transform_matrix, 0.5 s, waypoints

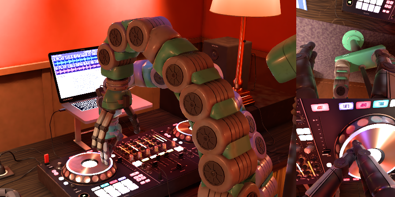R 628 -246 126, 1 1 -100, 48 88 1, 0, tips 0 21 144, 12 23 158, -12 23 157. L 433 54 387, 0 0 -100, -35 -93 0, 126, tips 0 75 145, 12 -74 147, -12 -74 147. Camera -65 981 888, 38 -86 -34, -91 -41 2
right matrix: -0.879 0.476 0.011 0.628 0.476 0.879 0.006 -0.246 -0.006 0.011 -1.000 0.126; gripper: 0.000; thumb: 0.000 0.021 0.144; index: 0.012 0.023 0.158; middle: -0.012 0.023 0.157
left matrix: 0.935 -0.355 0.000 0.433 -0.355 -0.935 0.000 0.054 0.000 0.000 -1.000 0.387; gripper: 0.126; thumb: 0.000 0.075 0.145; index: 0.012 -0.074 0.147; middle: -0.012 -0.074 0.147

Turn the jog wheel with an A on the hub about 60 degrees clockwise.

right matrix: -0.880 0.475 0.003 0.625 0.475 0.880 0.002 -0.246 -0.002 0.003 -1.000 0.136; thumb: 0.000 0.038 0.132; index: 0.012 0.014 0.157; middle: -0.012 0.009 0.155
left matrix: 0.935 -0.355 0.002 0.434 -0.355 -0.935 0.000 0.054 0.001 -0.001 -1.000 0.387
